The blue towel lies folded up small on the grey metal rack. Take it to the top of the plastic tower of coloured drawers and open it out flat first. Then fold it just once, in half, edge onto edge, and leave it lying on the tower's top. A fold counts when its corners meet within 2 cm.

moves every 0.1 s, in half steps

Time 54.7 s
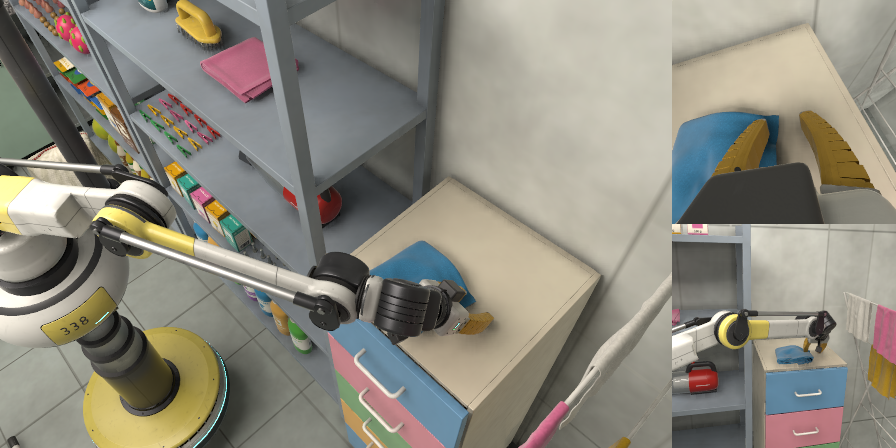C551 R549724372554574540559501419048e410663384

R504504499
hold
R502504500498500500491
R502502500
hold
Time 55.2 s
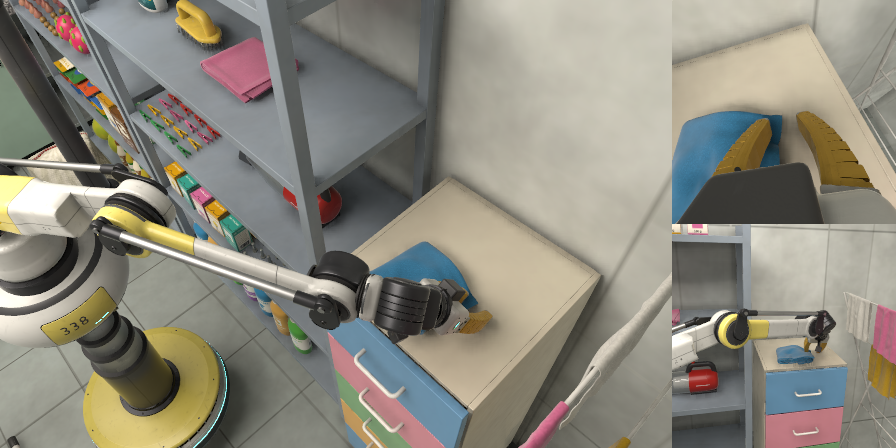C551 R549724372554574539558501419040e410663384

R504504499
R502504498498500498491
R502504498
hold
hold
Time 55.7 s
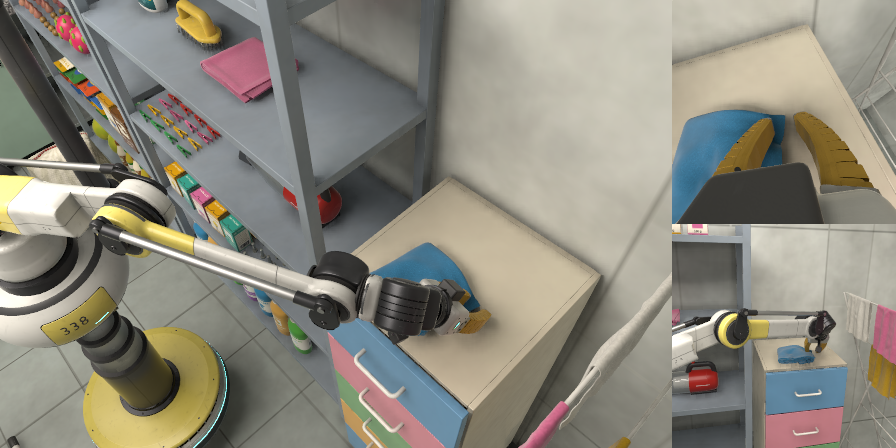C551 R549724372554574539558500419032e410663384

R504502499500500500492
hold
hold
hold
R502504498498500500491
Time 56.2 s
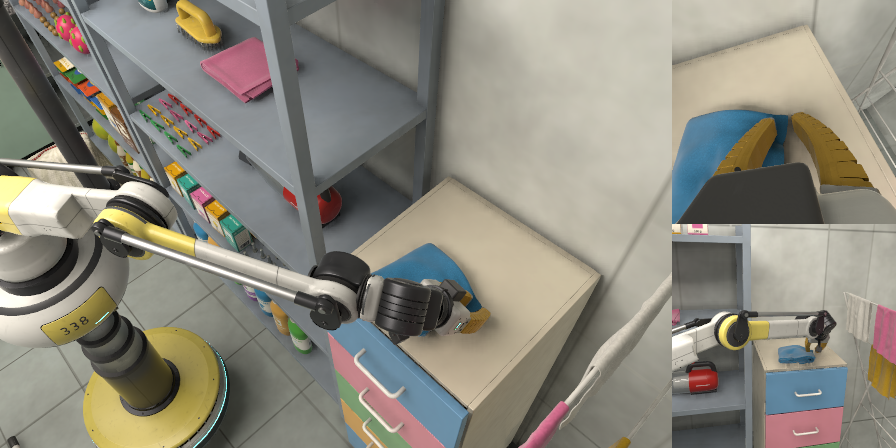C551 R550724372554574539558500419020e410664384

hold
hold
hold
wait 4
R500498498500500500503
R500494498
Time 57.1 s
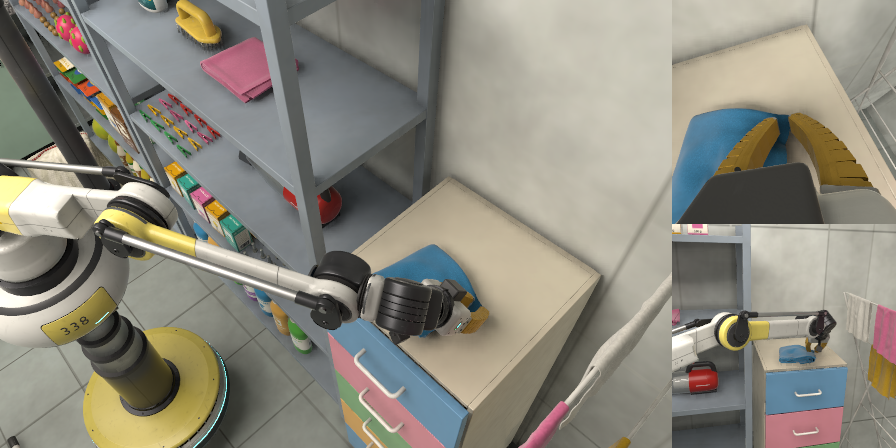C551 R550723372554574539558500419016e410664384

R500488500
R500482502500500498504
R497478504
R498478502
R498482500500512502500
